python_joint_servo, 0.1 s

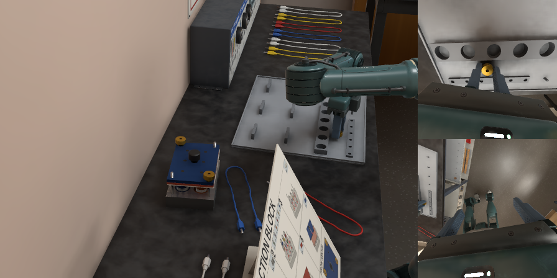R joints 107 40 -70 106 -67 115 -107, 382 -165 327, 0 0 -100, 0 -100 0, 110. L joints 78 71 -94 124 78 -79 96, 353 287 26, 0 0 -100, 67 -75 0, 25. Torso joints 405. Base. Camera -882 1143 889, 79 -31 -52, -35 -94 2
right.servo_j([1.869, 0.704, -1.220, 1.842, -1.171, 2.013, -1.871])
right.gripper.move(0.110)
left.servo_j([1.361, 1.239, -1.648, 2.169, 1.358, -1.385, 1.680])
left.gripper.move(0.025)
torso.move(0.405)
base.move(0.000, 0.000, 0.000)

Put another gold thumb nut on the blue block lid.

left.servo_j([1.367, 1.241, -1.643, 2.172, 1.364, -1.392, 1.680])
left.gripper.move(0.018)
